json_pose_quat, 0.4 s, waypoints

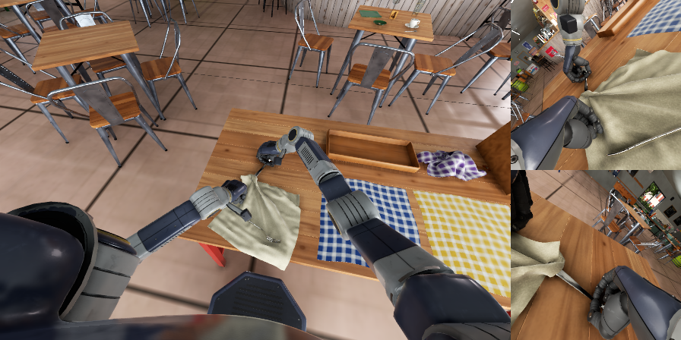R 611 70 -4, 0 0 -100, 36 93 0, 0, tips 18 37 107, 20 52 107, 6 43 69, -10 42 61, -22 40 56. L 405 137 10, 4 -1 -100, -96 27 -5, 0, tips 14 -63 112, 21 -46 119, 5 -43 117, -13 -66 122, -27 -66 109. Base. Head 12 54. Camera 103 16 660, 57 12 -81, 20 -98 0
{"right": {"position": [0.611, 0.070, -0.004], "rotation": [0.002, 0.182, 0.983, -0.001], "gripper": 0.000, "thumb": [0.018, 0.037, 0.107], "index": [0.020, 0.052, 0.107], "middle": [0.006, 0.043, 0.069], "ring": [-0.010, 0.042, 0.061], "little": [-0.022, 0.040, 0.056]}, "left": {"position": [0.405, 0.137, 0.010], "rotation": [0.015, -0.606, 0.795, -0.017], "gripper": 0.000, "thumb": [0.014, -0.063, 0.112], "index": [0.021, -0.046, 0.119], "middle": [0.005, -0.043, 0.117], "ring": [-0.013, -0.066, 0.122], "little": [-0.027, -0.066, 0.109]}, "base": [0.000, 0.000, 0.000], "head": [0.201, 0.949]}

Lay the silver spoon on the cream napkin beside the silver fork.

{"right": {"position": [0.620, 0.066, -0.004], "rotation": [0.001, 0.190, 0.982, -0.001], "thumb": [0.018, 0.041, 0.104], "index": [0.020, 0.048, 0.105]}, "left": {"position": [0.404, 0.138, 0.006], "rotation": [0.009, -0.606, 0.795, -0.015], "gripper": 0.016, "thumb": [0.014, -0.030, 0.124], "index": [0.021, -0.064, 0.125], "middle": [0.004, -0.060, 0.124], "ring": [-0.013, -0.069, 0.123], "little": [-0.027, -0.067, 0.110]}, "head": [0.199, 0.949]}
